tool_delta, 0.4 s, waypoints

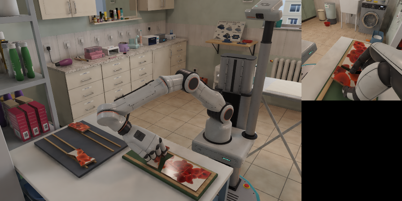R 15 637 852, 31 86 40, 79 0 -61, 23, tips 21 36 176, 21 97 178, 9 63 89, -14 60 79, -31 59 72. Base. Camera 686, -1 41 91, 100 2 0

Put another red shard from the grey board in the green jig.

R502497504496486506485t503525494i503475493m500499500r500500500l501500500 B500500500
